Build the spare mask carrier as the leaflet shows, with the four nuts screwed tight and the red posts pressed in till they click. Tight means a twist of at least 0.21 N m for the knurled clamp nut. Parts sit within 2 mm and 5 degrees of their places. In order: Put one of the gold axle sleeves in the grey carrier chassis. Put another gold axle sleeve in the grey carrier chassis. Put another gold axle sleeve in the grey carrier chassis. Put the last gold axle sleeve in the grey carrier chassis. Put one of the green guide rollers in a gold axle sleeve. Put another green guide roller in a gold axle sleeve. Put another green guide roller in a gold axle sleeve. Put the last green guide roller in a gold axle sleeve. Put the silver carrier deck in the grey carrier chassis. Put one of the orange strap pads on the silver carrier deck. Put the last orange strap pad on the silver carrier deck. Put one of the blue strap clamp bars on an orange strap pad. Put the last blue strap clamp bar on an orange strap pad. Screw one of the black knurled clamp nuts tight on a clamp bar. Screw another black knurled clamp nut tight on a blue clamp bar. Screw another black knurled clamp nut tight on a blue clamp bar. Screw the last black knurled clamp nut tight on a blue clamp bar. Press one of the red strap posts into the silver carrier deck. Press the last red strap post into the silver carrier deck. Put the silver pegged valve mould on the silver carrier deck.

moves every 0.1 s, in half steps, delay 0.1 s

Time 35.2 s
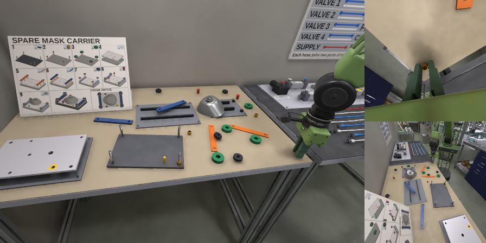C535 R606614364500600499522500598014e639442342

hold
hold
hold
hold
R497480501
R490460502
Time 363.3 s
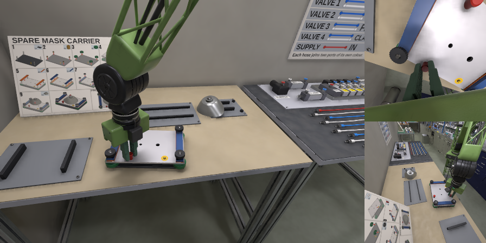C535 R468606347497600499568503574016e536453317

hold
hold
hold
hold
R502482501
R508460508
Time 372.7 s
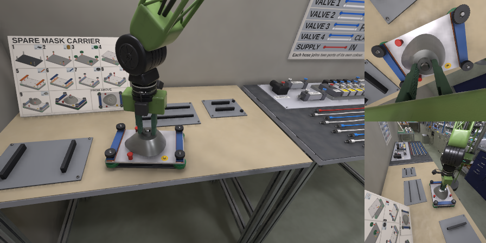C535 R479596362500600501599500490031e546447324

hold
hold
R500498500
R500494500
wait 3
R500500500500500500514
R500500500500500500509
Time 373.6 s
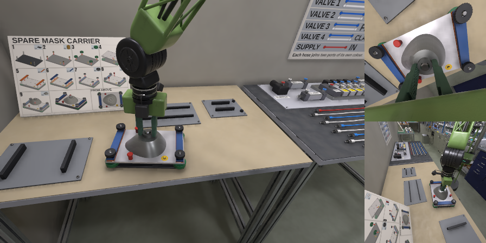C535 R479596362500600501599500490031e546447324

hold
hold
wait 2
R500476500
R500450500500500500540
R502420501
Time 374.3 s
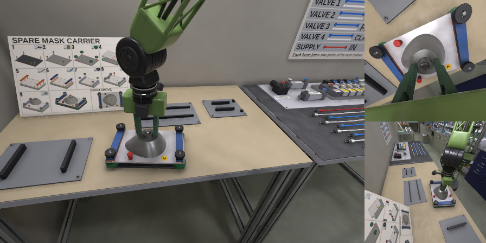C535 R479595362500600501599500490040e547446323

R500404500
R500398500
R500408500
R499432502
R500456500
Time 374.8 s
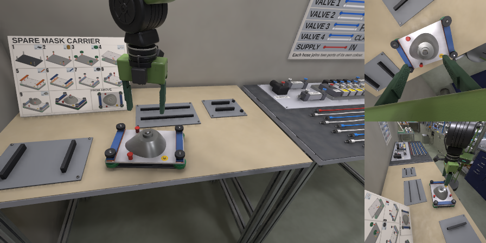C535 R479570362500600501599501490080e558435317

R500480500
hold
hold
R500500500
hold
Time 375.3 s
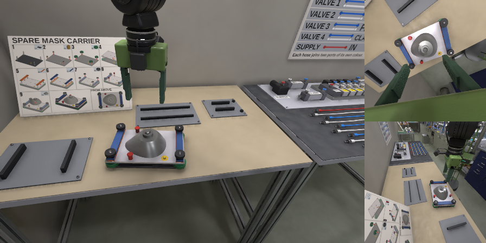C535 R479564362500600501599500490080e560432316

hold
hold
hold
hold
hold
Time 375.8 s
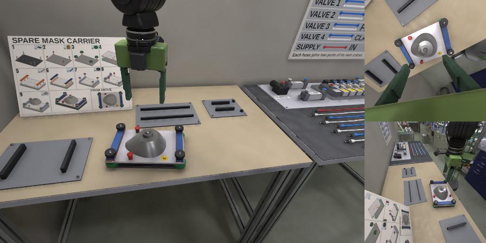C535 R479564362500600501599500490080e560432316

done
